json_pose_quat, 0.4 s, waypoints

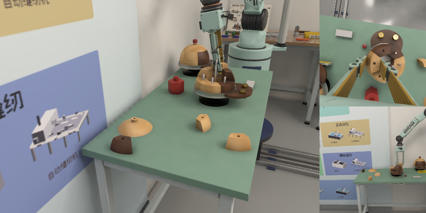R 710 -276 158, 5 19 -98, 96 -29 0, 47. Base. Camera 1923 -397 512, -90 -12 -43, -12 99 -2
{"arm": {"position": [0.710, -0.276, 0.158], "rotation": [0.060, -0.800, -0.592, -0.077], "gripper": 0.047}, "base": [0.000, 0.000, 0.000]}

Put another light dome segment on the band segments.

{"arm": {"position": [0.710, -0.276, 0.149], "gripper": 0.038}}
